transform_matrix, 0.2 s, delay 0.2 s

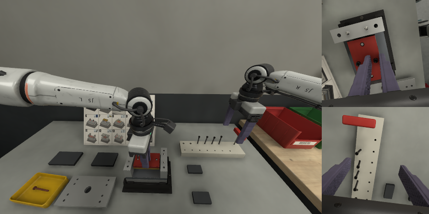R 521 -331 179, 0 0 -100, -100 4 0, 102. L 404 52 138, 0 0 -100, -99 13 0, 17. Base. Camera 160 -1 526, 86 -1 -51, -1 -100 0
right matrix: -0.038 -0.999 0.001 0.521 -0.999 0.038 -0.002 -0.331 0.002 -0.001 -1.000 0.179; gripper: 0.102
left matrix: -0.135 -0.991 0.002 0.404 -0.991 0.135 0.000 0.052 0.000 -0.002 -1.000 0.138; gripper: 0.017
base: 0.000 0.000 0.000

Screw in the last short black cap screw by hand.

right matrix: -0.036 -0.999 0.001 0.521 -0.999 0.036 -0.002 -0.331 0.002 -0.001 -1.000 0.179
left matrix: -0.154 -0.988 0.002 0.404 -0.988 0.154 0.000 0.052 0.000 -0.002 -1.000 0.138; gripper: 0.000
